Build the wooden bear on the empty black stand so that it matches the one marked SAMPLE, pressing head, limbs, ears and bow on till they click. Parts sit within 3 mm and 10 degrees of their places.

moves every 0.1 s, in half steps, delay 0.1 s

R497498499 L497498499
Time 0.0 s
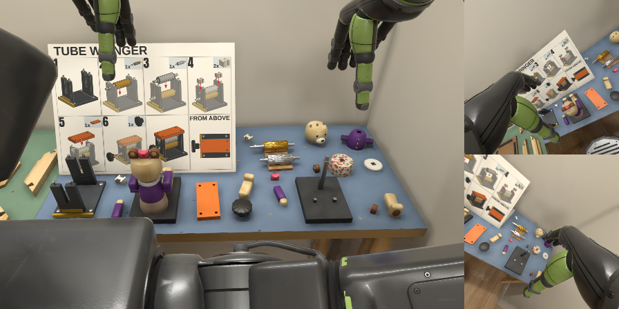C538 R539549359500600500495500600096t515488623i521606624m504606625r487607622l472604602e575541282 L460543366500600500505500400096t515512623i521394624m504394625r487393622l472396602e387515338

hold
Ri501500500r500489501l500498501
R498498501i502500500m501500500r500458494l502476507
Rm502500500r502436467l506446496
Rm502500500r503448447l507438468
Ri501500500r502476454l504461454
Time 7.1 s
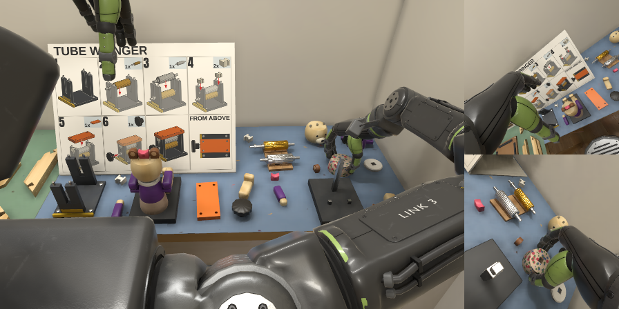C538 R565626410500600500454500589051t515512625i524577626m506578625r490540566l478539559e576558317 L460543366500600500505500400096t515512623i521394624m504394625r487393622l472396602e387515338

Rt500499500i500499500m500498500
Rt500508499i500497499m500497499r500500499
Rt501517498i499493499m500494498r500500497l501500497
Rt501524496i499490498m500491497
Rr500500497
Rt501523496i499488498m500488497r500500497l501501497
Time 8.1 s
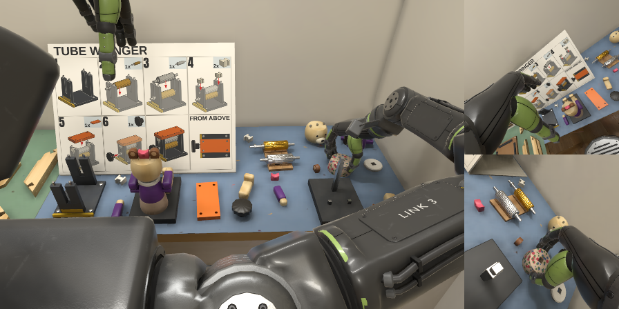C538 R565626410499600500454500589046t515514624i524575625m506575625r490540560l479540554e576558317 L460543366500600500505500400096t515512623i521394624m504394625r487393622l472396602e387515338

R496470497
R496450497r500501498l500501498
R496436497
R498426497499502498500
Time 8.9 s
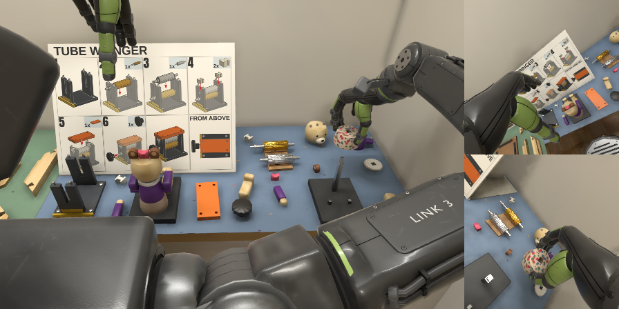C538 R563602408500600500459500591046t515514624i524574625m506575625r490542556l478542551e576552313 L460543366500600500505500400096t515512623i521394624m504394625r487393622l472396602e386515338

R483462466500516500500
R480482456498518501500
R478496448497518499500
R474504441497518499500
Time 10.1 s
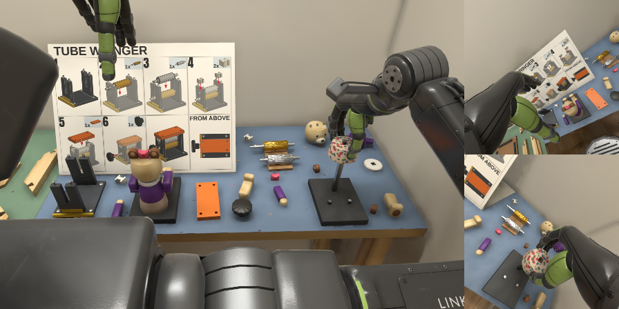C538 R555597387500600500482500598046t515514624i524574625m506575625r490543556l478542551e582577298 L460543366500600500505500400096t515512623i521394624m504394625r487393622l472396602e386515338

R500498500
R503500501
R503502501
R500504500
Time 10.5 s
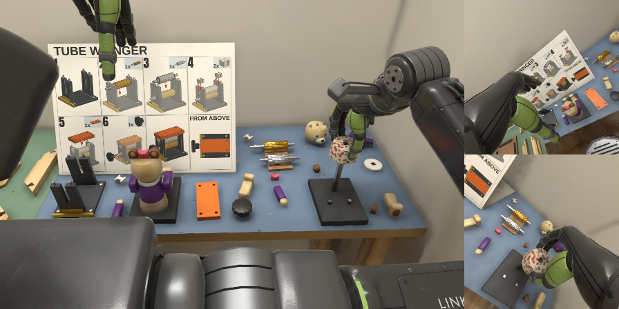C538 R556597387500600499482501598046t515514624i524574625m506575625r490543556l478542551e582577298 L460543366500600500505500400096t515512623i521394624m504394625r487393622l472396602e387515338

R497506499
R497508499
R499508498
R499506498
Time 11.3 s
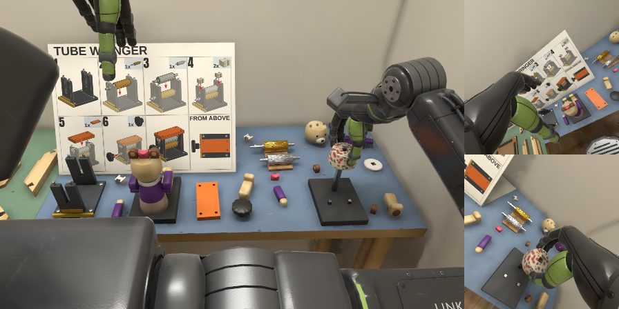C538 R556601387500600499482501598046t516514624i524574625m506575625r490543556l478542551e581581298 L460543366500600500505500400096t515512623i521394624m504394625r487393622l472396602e387515338

R497506499
R497506499
R499508498
R499508498e497522502
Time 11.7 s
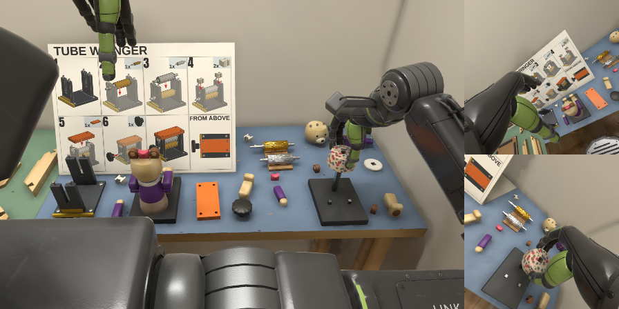C538 R556603388500600499482501598046t516514624i524574625m506575625r490543556l478542551e581583298 L460543366500600500505500400096t515512623i521394624m504394625r487393622l472396602e387515338

R498506497
R496506497
R497508499
R499508498
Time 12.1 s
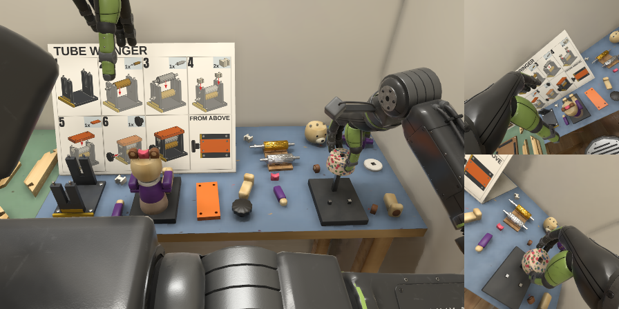C538 R556605388500600500482500598046t516514624i524575625m506575625r490543556l478542551e581586298 L460543366500600500505500400096t515512623i521394624m504394625r487393622l472396602e387514338

R499506498
R499504498t500523496i498488498
R499506498
R499506498
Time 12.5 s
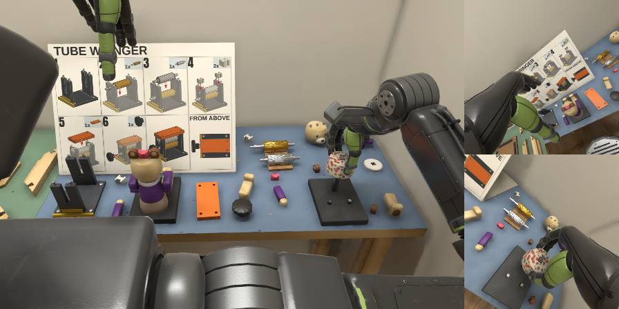C538 R556607388500600500482500598046t516514624i524575625m506575625r490543556l478542551e580588298 L460543366500600500505500400096t515512623i521394624m504394625r487393622l472396602e387514338

hold
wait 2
R499500498
R499506498
R497510499
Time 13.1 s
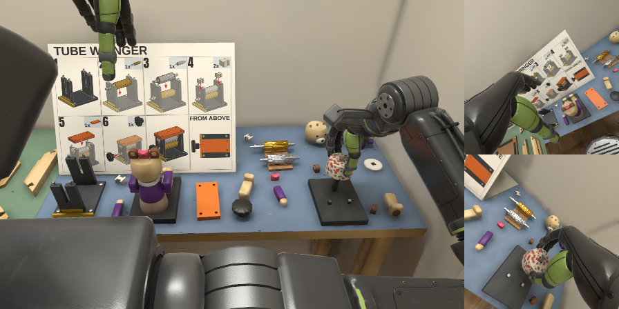C538 R556608388500600500482500598046t516514625i524575625m506575625r490543556l478542551e580589298 L460543366500600500505500400096t515512623i521394624m504394625r487393622l472396602e387514338

R497510499
R497508499
R496508497
R496510497
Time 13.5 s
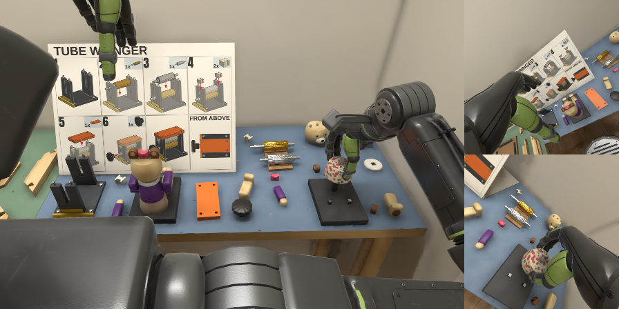C538 R556611388500600499482501598046t516514625i524575625m506575625r490543556l478542551e580591298 L461543366500600500505500400096t515512623i521394624m504394625r487393622l472396602e387514338

R499510498
R499508498
R499508498
R499508498
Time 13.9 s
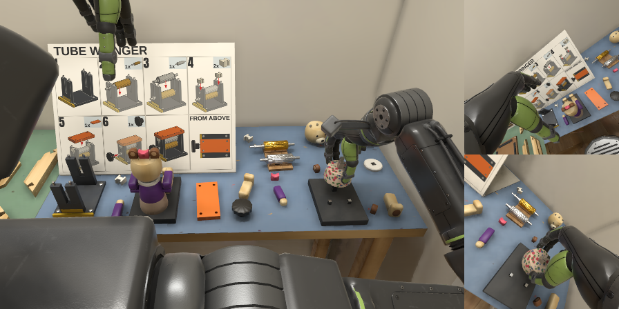C538 R556613387500600500482500598046t516514624i524575626m506575625r490543556l478542551e579593297 L460543366500600500505500400096t515512623i521394624m504394625r487393622l472396602e387514338

R497508499
R497508499
R497510499
R499510498
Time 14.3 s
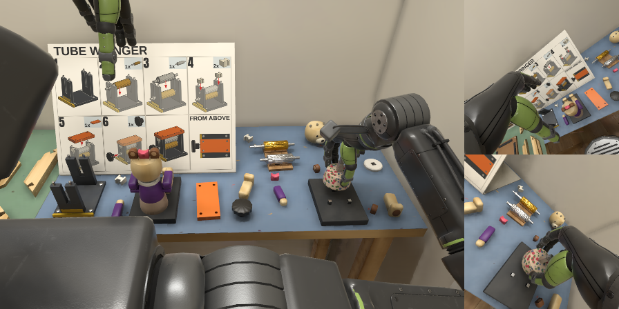C538 R556616388500600499482501598046t516514625i524575626m506575625r490543556l478542551e579594297 L460543366500600500505500400096t515512623i521394624m504394625r487393622l472396602e387514338

R499508498
R499508498
R499510498
R497510499
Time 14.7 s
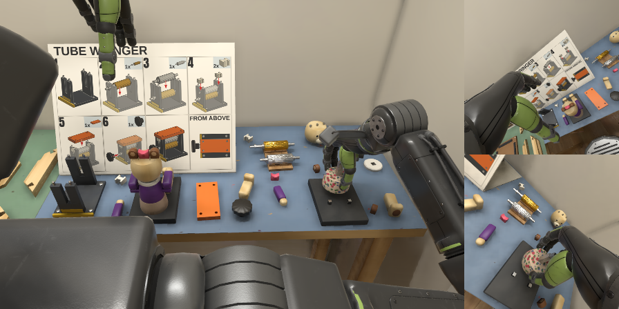C538 R556618388500600500482500598046t516514625i524575626m506575625r490543556l478542551e578596296 L460543366500600500505500400096t515512623i521394624m504394625r487393622l472396602e387514338

R497508499
R497506499
R499508498
R499508498
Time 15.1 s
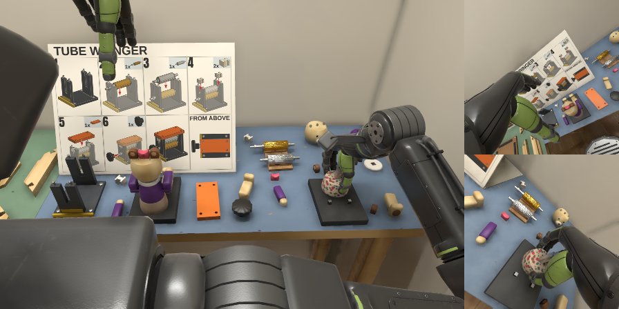C538 R556621388500600499482501598046t516514625i524575626m506575625r490543556l478542551e578597296 L461543366500600500505500400096t515512623i521394624m504394625r487393622l472396602e387514338

R499504498
R499502498
R499502498
R499504498
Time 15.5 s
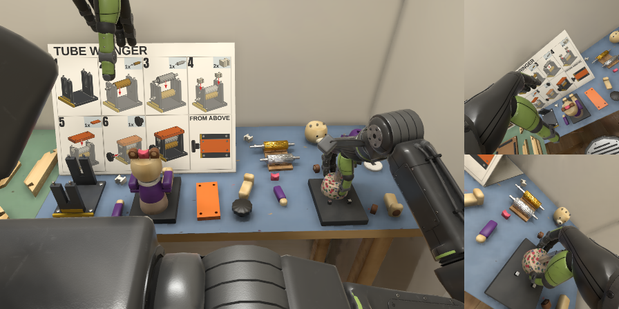C538 R556622388500600500482500598046t516514625i524575626m506575625r490543556l478542551e578599296 L460543366500600500505500400096t515512623i521394624m504394625r487393622l472396602e387514338

R499506498
R499498498
Rt500523496
hold
hold
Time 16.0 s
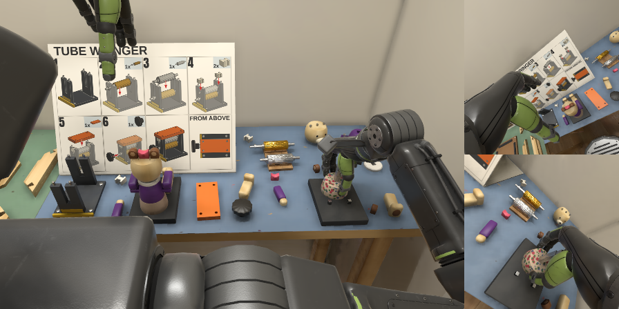C538 R556622387500600500482500598047t516514625i524575626m506576626r490543556l478542551e578599296 L460543366500600500505500400096t515512623i521394624m504394625r487393622l472396602e387514338

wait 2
Rt500514498i499493499m500493499
Rt500502500i500499500m500499500
Rt500498500i500502500m500502500
Rt500496500i500504500m500504500
Rt500493500i500509500m500508500r500499501l500499501
Rt500491500i499513500m500512500r500499502
Rt499495500i500509500m500508500r500498506l500498505
Rt499499500i500503500r500499504
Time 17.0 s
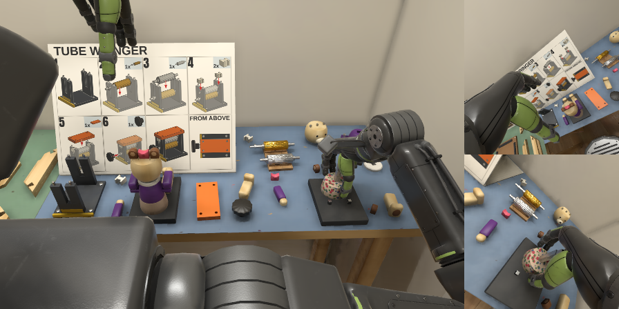C538 R556622387500600499482501598062t516507625i524584626m506584626r490542557l478541551e578599295 L461543366500600500505500400096t515512623i521394624m504394625r487393622l472396602e387514338

Rr500497504
Rr500499505l501499503
Rl501499503
hold
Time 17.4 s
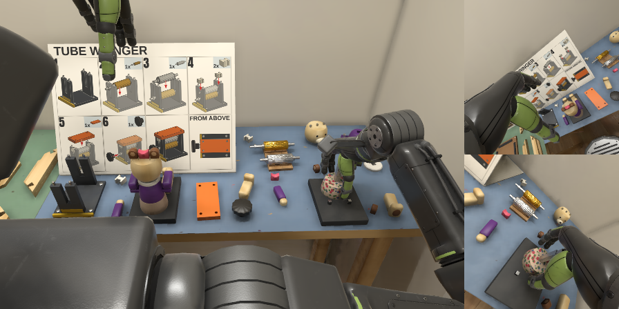C538 R556622387500600499482501598067t515506625i524588626m506588626r490540562l478539556e578599295 L460543366500600500505500400096t515512623i521394624m504394625r487393622l472396602e387514338

Rl500500502
R497492499r500500501
R496476500
R496456500
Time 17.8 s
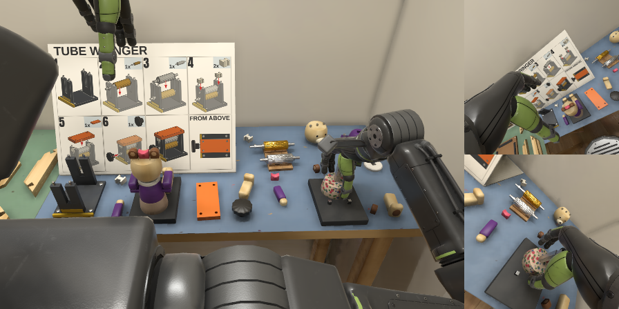C538 R556622387500600499482501598067t515506625i524588626m506588626r490540565l478539559e578598296 L460543366500600500505500400096t515512623i521394624m504394625r487393622l472396602e387514338

R500436500
R502422503
R504414507
R506424515501504497500
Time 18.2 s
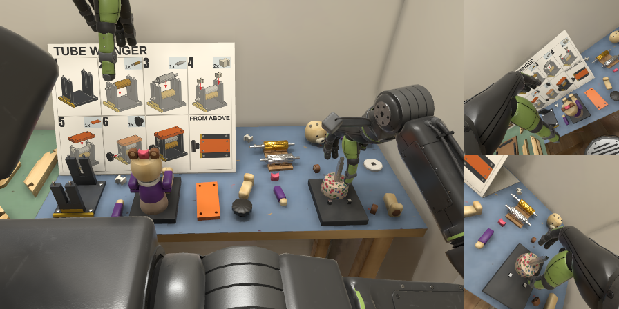C538 R556609388500600499482501598067t515506625i524588626m506588626r490540566l478539559e580590298 L460543366500600500505500400096t515512623i521394624m504394625r487393622l472396602e387514338

R513456527502512495500
R525488541502518495500e493342495
R536502556501520493500e475362525
R540506572501520493500
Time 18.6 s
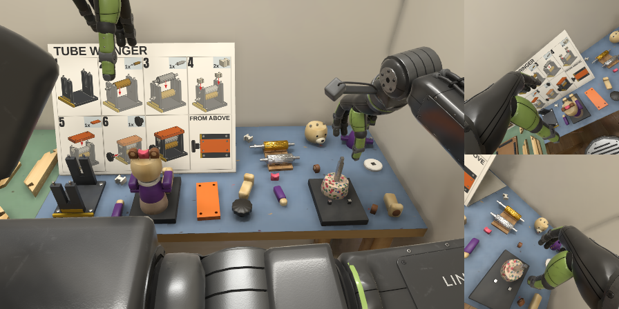C538 R560599393503600500490501599067t515506625i524587626m506588626r490540566l478539559e581560298 L460543366500600500505500400096t515512623i521394624m504394625r487393622l472396602e386514338

R545510585502520492500
R548514590502520492500
R545516589501520490500
R542518584504520491500
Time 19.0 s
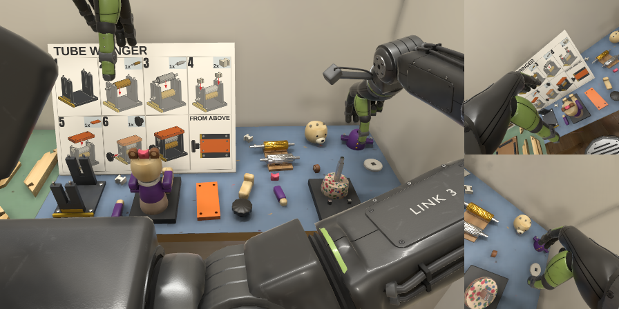C538 R570602411509600498505501600067t515506625i524587626m506588626r490540566l478539559e572542313 L460543366500600500505500400096t515512623i521394624m504394625r487393622l472396602e387514338

R537526575502516492500
R531536565501512493500e460516577
R526546554502510495500e465526570
R523550545502508495500
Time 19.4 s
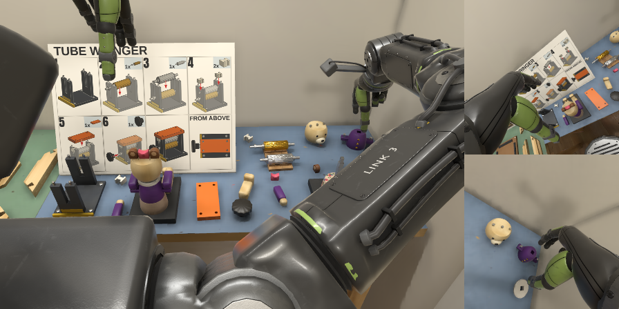C538 R578607428514599497517501599067t515506625i524587626m506588626r490540566l478539559e563542331 L460543366500600500505500400096t515512623i521394624m504394625r487393622l472396602e387514338

R517542530503506496500
R509528516501504497500
R503512505
hold
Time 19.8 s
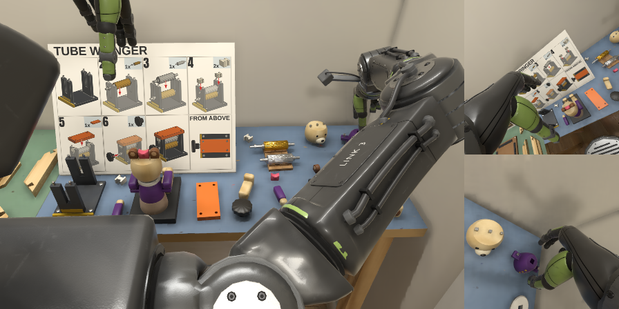C538 R581616436517599496522500598067t515506625i524587626m506588626r490540566l478539559e558548341 L461543366500600500505500400096t515512623i521394624m504394625r487393622l472396602e387514338

hold
hold
hold
R499506498m500499500
R497514499t500503500m500498500
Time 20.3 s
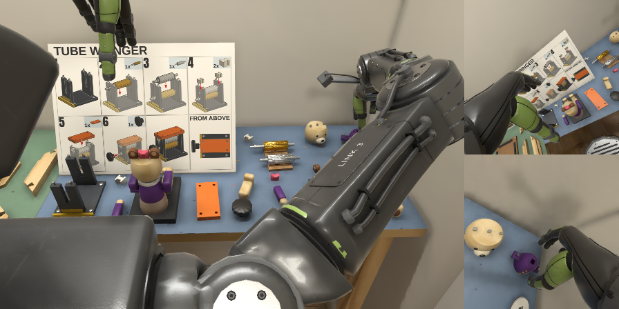C538 R581617436517598496522500598067t515506625i524587626m506588626r490540566l478539559e558548341 L460543366500600500505500400096t515512623i521394624m504394625r487393622l472396602e387514338

R497524499t500501500i500499500
R499530498t500506500i499498500m500497500r500500499l501501499
R498532497t500501500i500498500m500499500r500501500l501500500
R499530498t500505500i500499500m500497500r500500499
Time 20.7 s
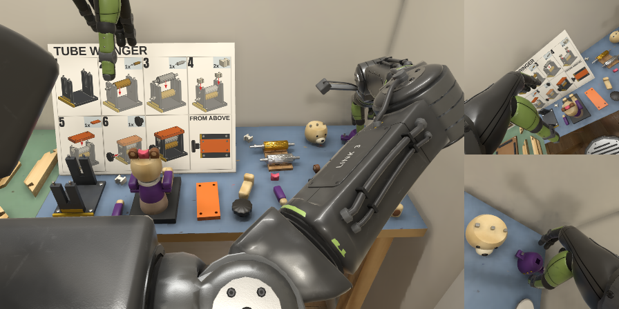C538 R581622436517598496522500598063t515508625i524587626m506586626r490540566l479539559e558551342 L460543366500600500505500400096t515512623i521394624m504394625r487393622l472396602e387514338

R497522499t500498500m500500499r500500501l500500501
R496512497
R496504497m500501500
R498500497
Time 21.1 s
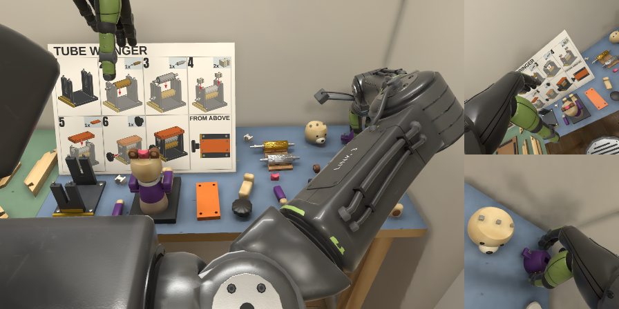C538 R581628436517599496522500598061t515509625i524586626m506585625r490540566l479539560e558553344 L460543366500600500505500400096t515512623i521394624m504394625r487393622l472396602e387514338

hold
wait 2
Rt500504500i500497500m500495500
hold
Ri500497500m500495500
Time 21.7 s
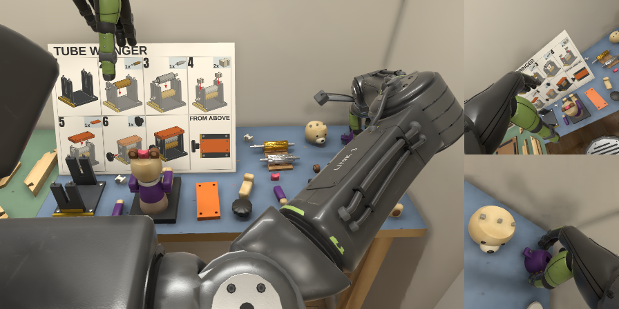C538 R581628436517598496522500598059t515510625i524584626m506583625r490540566l479539560e558553344 L460543366500600500505500400096t515512623i521394624m504394625r487393622l472396602e387514338

Rt500504500i500496500m500495500
Ri500496500m500495500
Rt500504500i500496500m500495500
Rt500504500i500494500m500495500
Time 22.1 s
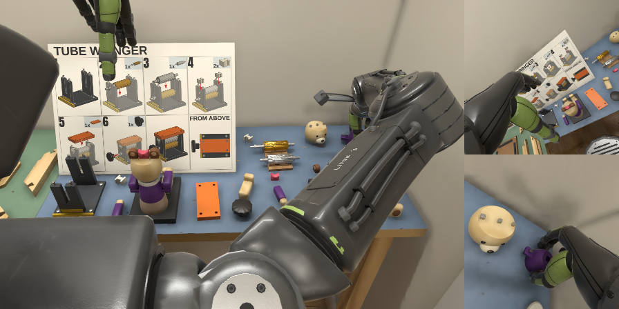C538 R581628436517598496522500598050t515514625i524580626m506577625r490540566l479539560e558553344 L460543366500600500505500400096t515512623i521394624m504394625r487393622l472396602e387514338

Rt500504500i500494500m500495500
Rt500499500i500494500m500499500
Ri500493500
Rt500508499i500496499m500496499r500500499l500500499
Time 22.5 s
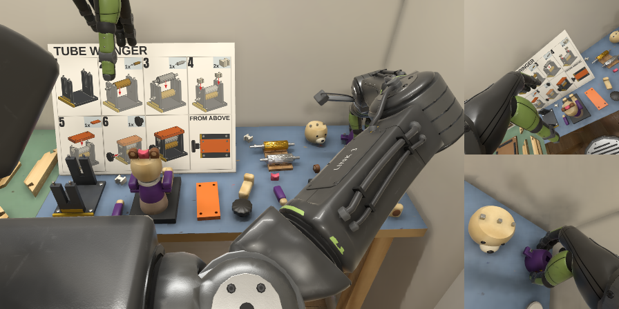C538 R581628436517598496522500598046t515514625i524574626m506574626r490540566l479539560e558553344 L460543366500600500505500400096t515512623i521394624m504394625r487393622l472396602e387514338

Rt501518497i499494498m500492497r500500497l500500497
Rt502525495i499492498m500490497l501500497
Rt502522496r500500497
Rt502522496i499489498m500489497r500500497l501501497
